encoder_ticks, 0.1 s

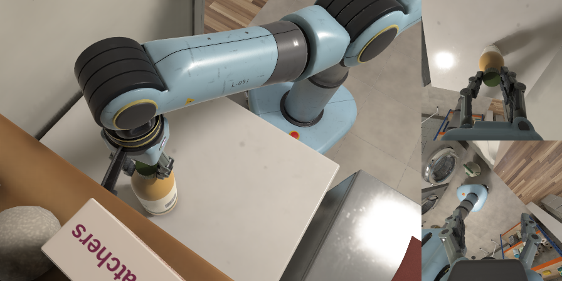R joints 14 146 131 -36 69 -157, 279 -332 402, 0 0 -100, 0 -100 0, 104. L joints 75 19 33 5 -106 -138, 647 442 212, 2 1 -100, 85 -52 1, 35. Torso joints 487. Camera 608 620 711, -12 -38 -92, -98 19 5
2206,3705,3537,1637,2830,264,104,2899,2260,2421,2107,843,478,35,487

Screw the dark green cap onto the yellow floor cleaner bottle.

2201,3718,3533,1647,2824,255,104,2903,2260,2394,2102,858,470,0,487
